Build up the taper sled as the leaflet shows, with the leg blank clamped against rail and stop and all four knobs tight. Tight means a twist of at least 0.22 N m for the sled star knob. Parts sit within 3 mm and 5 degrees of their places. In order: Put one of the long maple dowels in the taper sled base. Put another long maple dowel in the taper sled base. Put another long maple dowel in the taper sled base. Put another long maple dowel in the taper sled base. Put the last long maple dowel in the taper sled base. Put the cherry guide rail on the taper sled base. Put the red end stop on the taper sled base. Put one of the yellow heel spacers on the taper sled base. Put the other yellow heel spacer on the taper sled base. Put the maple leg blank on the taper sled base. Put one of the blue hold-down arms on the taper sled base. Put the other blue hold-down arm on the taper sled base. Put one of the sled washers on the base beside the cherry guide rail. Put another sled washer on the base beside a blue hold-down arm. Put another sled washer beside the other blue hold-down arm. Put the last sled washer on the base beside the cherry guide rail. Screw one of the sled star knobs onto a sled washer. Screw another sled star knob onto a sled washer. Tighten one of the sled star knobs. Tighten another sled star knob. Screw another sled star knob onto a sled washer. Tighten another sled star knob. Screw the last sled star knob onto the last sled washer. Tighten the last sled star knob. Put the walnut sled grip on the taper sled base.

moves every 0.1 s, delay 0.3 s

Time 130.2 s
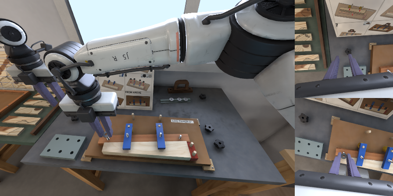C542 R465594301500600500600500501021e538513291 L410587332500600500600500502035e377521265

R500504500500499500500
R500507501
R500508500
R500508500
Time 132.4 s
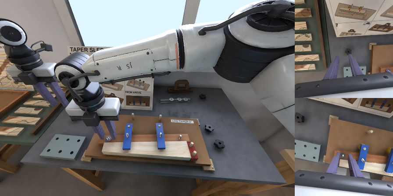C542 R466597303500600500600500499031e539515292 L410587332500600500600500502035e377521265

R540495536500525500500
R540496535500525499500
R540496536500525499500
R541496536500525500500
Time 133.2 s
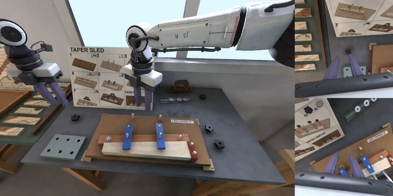C542 R499590332500600500574500433038e563511294 L410587332500600500600500502035e376521265

R540499536500525500500
R540504535500524500500
R534514531501521499500
R526527523501516499500e498516505
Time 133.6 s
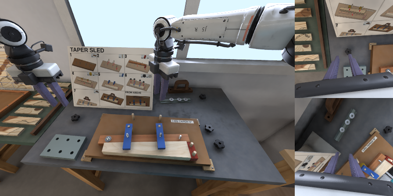C542 R517587348500600500543500410038e569513295 L410587332500600500600500502035e376521265

R516535515501510499500
R508536508501505500500
R503527503501502500500
R501512501
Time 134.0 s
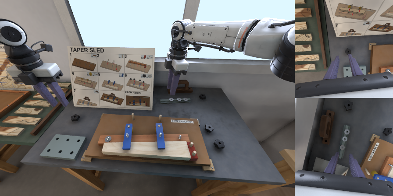C542 R532594361500600499512499401038e569520297 L410587332500600500600500502035e376521265

hold
hold
R500500500
R500505500
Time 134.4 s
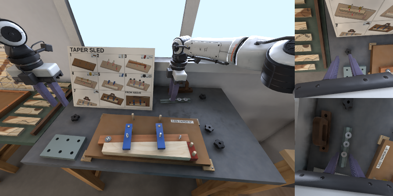C542 R535605364500600500507500400038e570526298 L410587332500600500600500502035e376521265

R500513500
R501514500500500500462
R500507500
hold
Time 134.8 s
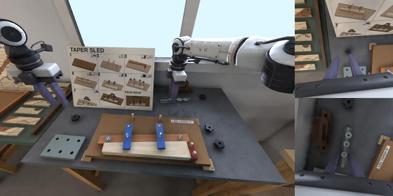C542 R535606364500600500507500400038e570526298 L410587332500600500600500502035e376521265

hold
hold
hold
R500494500
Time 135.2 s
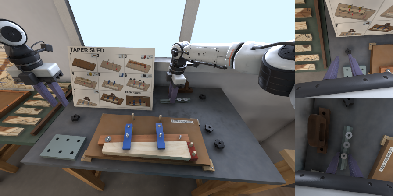C542 R535610363500600500507500400023e570528299 L410587332500600500600500502035e376521265

R500483500
R500481500
R500489500
hold
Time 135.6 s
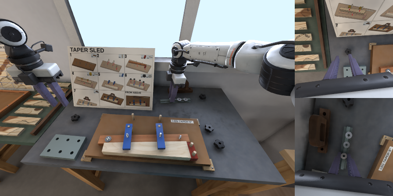C542 R535608363500600500507500400022e570527298 L410587332500600500600500502035e376521265

hold
hold
R488496486500499500500
R476492472
R471489464500498500500
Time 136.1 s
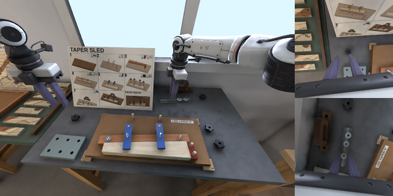C542 R535603363500600500507500400022e570525298 L410587332500600500600500502035e376521265

R468489461499497500500e501478493
R467489461e496479493
R467489460499498500500e494482494
R467489460499497501500e492483494
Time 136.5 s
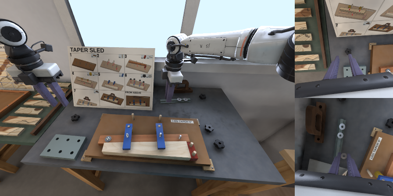C542 R526601353500600501509501400022e573518296 L410587332500600500600500502035e376521265

R467489460
R466489460499498500500
R466488461499497500500
R467489461
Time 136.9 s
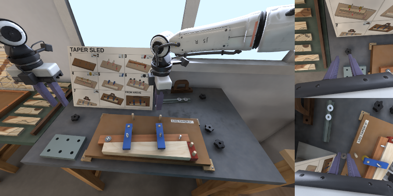C542 R512595336500600501513501401022e570509293 L410587332500600500600500502035e376521265

R467489460500498500500
R467489461500497500500
R470492464
R479503474499499501500e483495496
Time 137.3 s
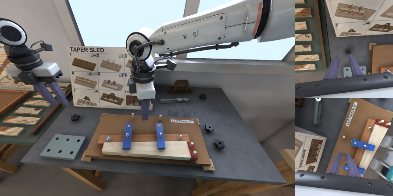C542 R497590318500600500516500401022e564503290 L410587332500600500600500502035e377521265

R488513485499499501500
R495511494
hold
hold
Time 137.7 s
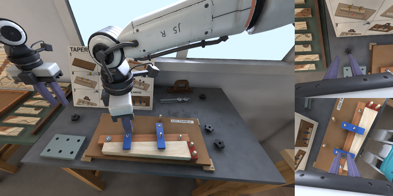C542 R484588303501600500519500402022e554499288 L410587332500600500600500502035e377521265

hold
R500504501
R500507501
R500508501
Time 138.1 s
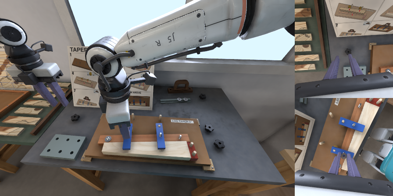C542 R483591301500600500519500402022e553500288 L410587332500600500600500502035e376521265

R500508500
R500510500
R500511500
R500506500
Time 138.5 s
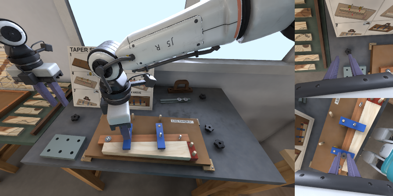C542 R483593302500600500519500402022e553501289 L410587332500600500600500502035e376521265

hold
R500500500
hold
R500500500500500500515
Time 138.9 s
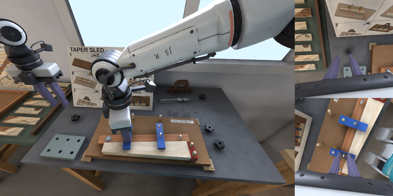C542 R483597302500600500519500402022e552502289 L410587332500600500600500502035e376521265

R500500500500500500509
hold
hold
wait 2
R500499500500500500506
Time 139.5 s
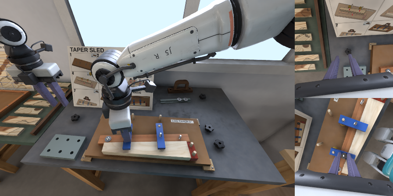C542 R483597302500600500519500402031e552502289 L410587332500600500600500502035e376521265

R504489504
R510478510
R520482520500501500500
R529494529500502500500
R535502534
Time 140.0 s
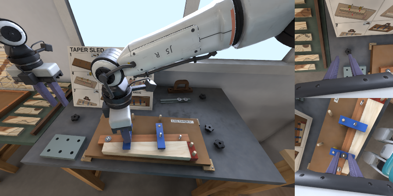C542 R484595302500600500519500402031e553502289 L410587332500600500600500502035e377521265

R536504536500502500500
R535504536e521506502
R535504535500502499500e518506501
R535503535501502499500
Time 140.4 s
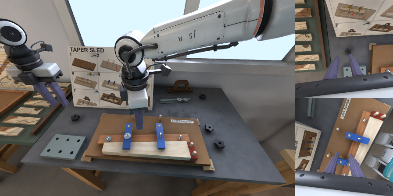C542 R495591314500600500517500401037e564502290 L410587332500600500600500502035e376521265

R535504535501502499500
R536504535500502500500
R535504535500502500500
R535504536501502500500
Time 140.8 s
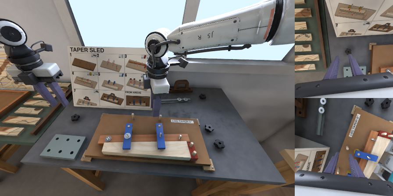C542 R511593330500600500514500401037e573506291 L410587332500600500600500502035e376521265

R535504535501502499500
R535504535501502499500
R534504535500502500500
R530509530500502500500
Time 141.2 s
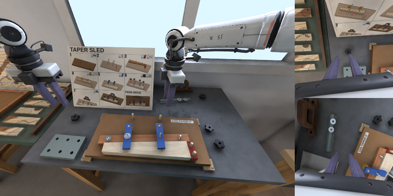C542 R527594345499600500511500401037e578512293 L410587332500600500600500502035e376521265

R523514523
R514518514501501499500
R506520507
R502515503
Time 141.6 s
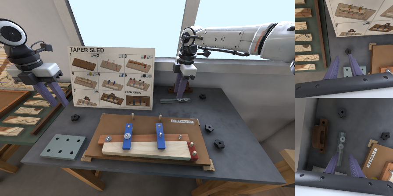C542 R541597360499600499508499400037e578520295 L410587332500600500600500502035e376521265

hold
hold
hold
R500509499
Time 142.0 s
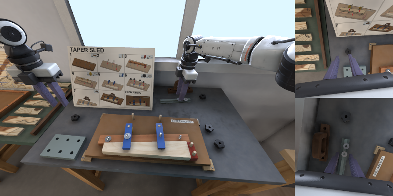C542 R546605364500600499507499400037e577525297 L410587332500600500600500502035e376521265

R500516498
R500513498
hold
hold
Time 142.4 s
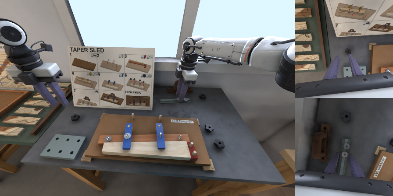C542 R546606364500600500507500400037e577526297 L410587332500600500600500502035e376521265

R500499500500500500462
hold
hold
R500500500
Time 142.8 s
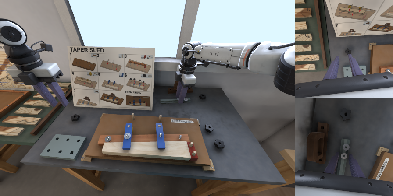C542 R546609364500600500507500400037e577527297 L410587332500600500600500502035e376521265

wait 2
R500498500
R500489500e500491497
R500480500
R500484500
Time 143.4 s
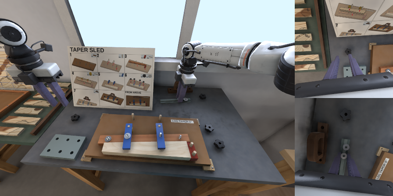C542 R546609364500600500507500400022e577527297 L410587332500600500600500502035e376521265

hold
hold
hold
R492496484
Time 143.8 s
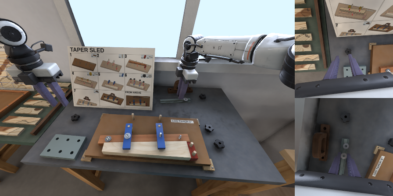C542 R546603364500600500507500400022e577524297 L410587332500600500600500502035e376521265

R483491467500498500500
R478487458
R477486455500498500500
R476487454499497500500e509476487
